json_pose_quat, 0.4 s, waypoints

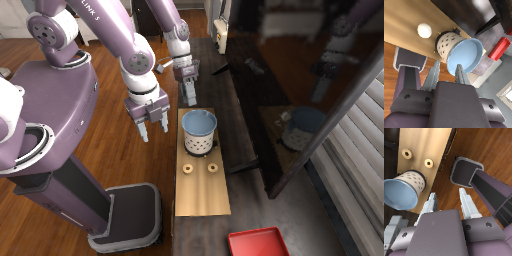R 335 -122 1147, 0 0 -100, -89 -46 0, 51. L 458 44 1107, 12 -40 -91, 25 -87 41, 37. Base. Camera 396 -478 1540, 9 66 -74, 99 -14 -1
{"right": {"position": [0.335, -0.122, 1.147], "rotation": [0.002, 0.854, -0.521, 0.000], "gripper": 0.051}, "left": {"position": [0.458, 0.044, 1.107], "rotation": [0.210, 0.967, 0.138, 0.030], "gripper": 0.037}, "base": [0.000, 0.000, 0.000]}

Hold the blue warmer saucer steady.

{"left": {"position": [0.465, 0.025, 1.067], "rotation": [0.209, 0.968, 0.137, 0.031], "gripper": 0.025}}
